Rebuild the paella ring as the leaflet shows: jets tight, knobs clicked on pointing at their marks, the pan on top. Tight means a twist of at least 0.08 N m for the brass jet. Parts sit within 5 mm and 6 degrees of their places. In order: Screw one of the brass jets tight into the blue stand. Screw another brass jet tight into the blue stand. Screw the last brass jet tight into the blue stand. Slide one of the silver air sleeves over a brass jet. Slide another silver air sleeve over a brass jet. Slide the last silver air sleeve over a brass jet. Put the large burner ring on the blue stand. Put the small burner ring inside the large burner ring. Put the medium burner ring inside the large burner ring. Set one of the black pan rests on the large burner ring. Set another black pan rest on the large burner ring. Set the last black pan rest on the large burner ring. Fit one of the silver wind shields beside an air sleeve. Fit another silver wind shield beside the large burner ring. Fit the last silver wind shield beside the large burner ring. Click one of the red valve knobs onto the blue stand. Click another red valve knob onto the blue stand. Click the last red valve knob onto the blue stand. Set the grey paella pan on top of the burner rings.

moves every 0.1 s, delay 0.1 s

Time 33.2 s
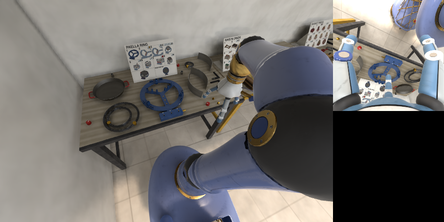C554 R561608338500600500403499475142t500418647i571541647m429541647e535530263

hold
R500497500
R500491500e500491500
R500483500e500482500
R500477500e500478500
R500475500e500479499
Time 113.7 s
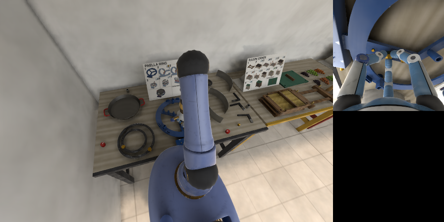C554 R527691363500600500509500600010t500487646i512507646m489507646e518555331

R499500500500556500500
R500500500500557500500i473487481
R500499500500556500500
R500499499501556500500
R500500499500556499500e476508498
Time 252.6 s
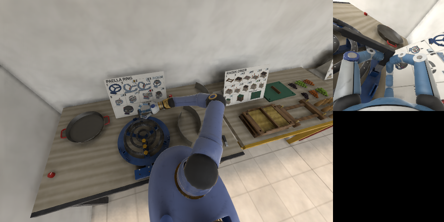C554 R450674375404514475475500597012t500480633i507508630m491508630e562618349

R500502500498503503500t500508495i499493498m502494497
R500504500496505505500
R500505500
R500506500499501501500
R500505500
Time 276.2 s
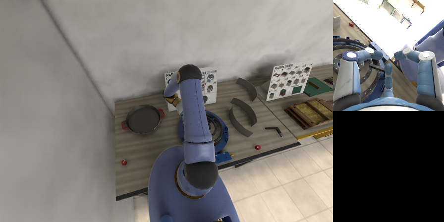C554 R544652345567516427427496432027t500478633i519511632m482511632e521576347

hold
B500499500
B498496500
B496492500
B494487500
B493483500
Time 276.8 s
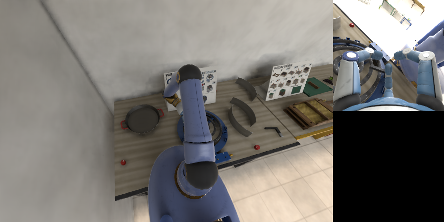C554 R544652345567516428427496432027t500478633i519511632m482511632e521576347

B491479500
B489474500
B487471500
B485468500
B484464500
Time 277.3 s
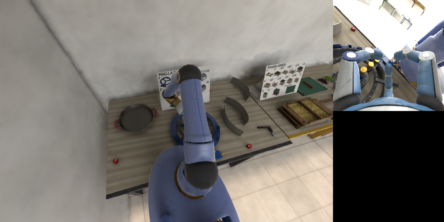C554 R544652344567516428427496432027t500478633i519511632m482511632e524576346

B483461500
B482458500
B481457500
B480455500
B480453500
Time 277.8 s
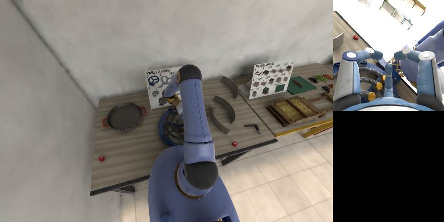C554 R545652344567516428427496432027t500478633i519511632m482511632e522576347

B479451500
B478452500
B478452500
B479452500
B480452500
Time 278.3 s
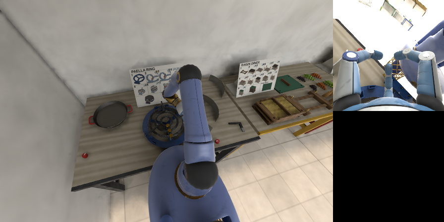C554 R545652345567516428427496432027t500478633i519511632m482511632e522576347

B480454500
B480455500
B481457500
B482459500
B483462500
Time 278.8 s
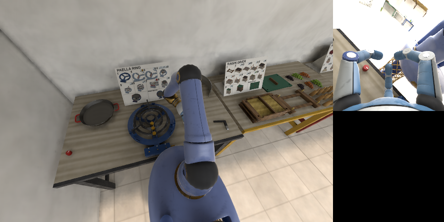C554 R544652345567516428427496432027t500478633i519511632m482511632e521576347

B484464500
B486468500
B488472500
B489475500
B490479500
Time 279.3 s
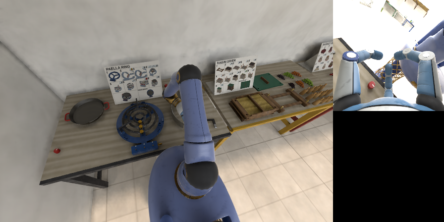C554 R544652344567516428427496432027t500478633i519511632m482511632e521576347

B492483500
B495488500
B497493500
hold
hold
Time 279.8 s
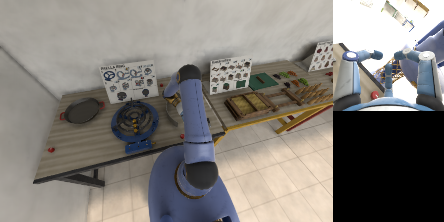C554 R544652344567516428427496432027t500478633i519511632m482511632e521576347

hold
hold
hold
hold
R502502502506501497500t500497500i503501500m497501500
R505504505513503493500
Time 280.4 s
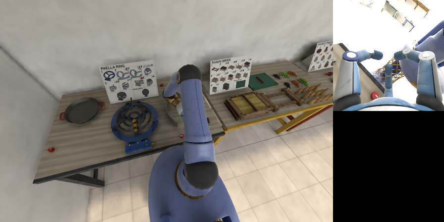C554 R544652344567516428427496432027t500478633i519511632m482511632e521576347

R509507508522506488500
R512511510531509484500i501501500
R513512510534512483500
R512511510534514483500
R513511511533515483500
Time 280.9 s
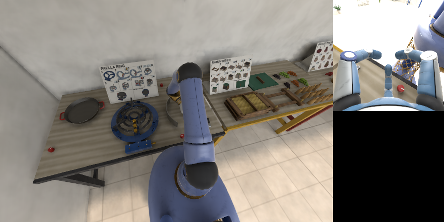C554 R549657348563533429423542452033t500475633i521512633m479512632e521573345

R513511511533517483500
R514511511532519483500
R513511512532521484500
R514512512531522485500
R514512511530524486500
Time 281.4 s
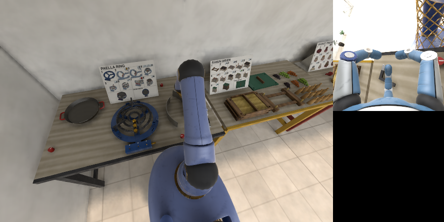C554 R556665354554556437439577516034t500475633i521513633m479512632e522568342

R514511511529526487500
R514511512528527488500
R514511512527528489500
R513511511526529490500
R513511510524531491500
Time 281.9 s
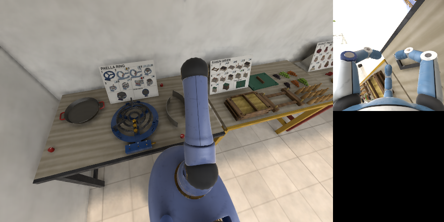C554 R563673362539577450489558580034t500475633i521513633m479512632e525565341

R514512511523532492500
R514513511523533493500
R514513511522534494500
R514512510520535495500
R514512510518536496500
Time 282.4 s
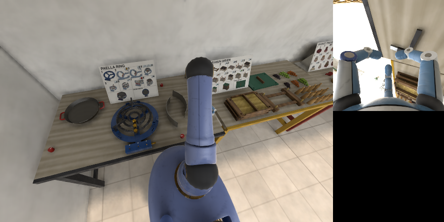C554 R570681369524591465551518584034t500475633i521513633m479512632e530566341

R513512510517536498500
R514512511516537499500
R514512510514535501500
R512513509512532502500
R510515507509527502500
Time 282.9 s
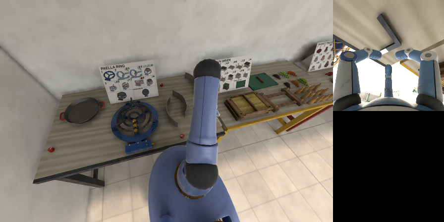C554 R578688376508598482594498533034t500475633i521513633m479512632e539569342

R507516506507521502500
R504514504505514502500
R502509502503507501500
R501504501501503500500
hold
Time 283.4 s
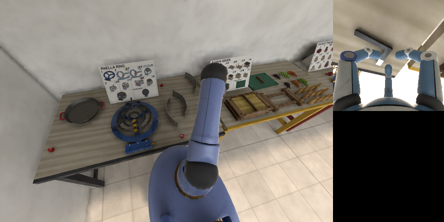C554 R580695379501599490600499504034t500475633i521513633m479512632e543572344

hold
hold
R501503495
R501507492501499500500
R501512493501498501500
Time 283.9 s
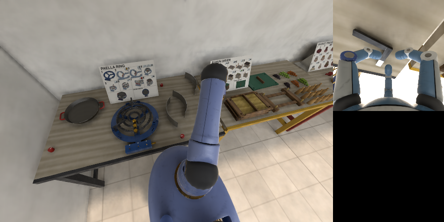C554 R581696377501599490600499504034t500475633i521513633m479512632e544573344

R501516495
R501515497
R500509499
R500504499
hold
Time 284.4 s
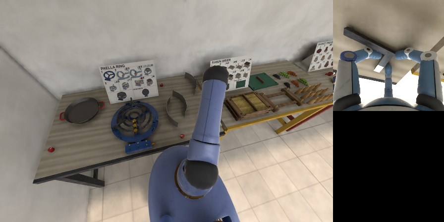C554 R581702376501600490600500505033t500475633i521512632m479512632e547576345

Ri501500501
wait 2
Ri501500502
R500499500t500503500i499499501m502499500
Rt500505500i497498501m504498500
Rt500505500i496498500
Rt500504500i496498500m504498500
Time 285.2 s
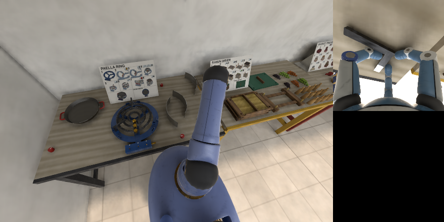C554 R581702376500600490600500505030t500477633i520512633m480511632e547576345

Rt500499500i496498500m504498500
R500500500i496498500m504498500
Ri496497500m504498500
Rt500499500i496497500m499500500
Ri496497500
